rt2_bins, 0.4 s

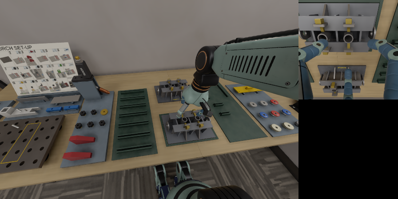R 295 -14 144, 1 0 -100, 50 86 0, 87, tips 0 -53 147, 44 25 147, -44 25 147. Base. Camera 60 199 536, 64 -9 -77, -14 -99 0

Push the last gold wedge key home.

0 90 126 171 128 128 128 0 128 116 128 138 134 128 117 135 128 128 128 128
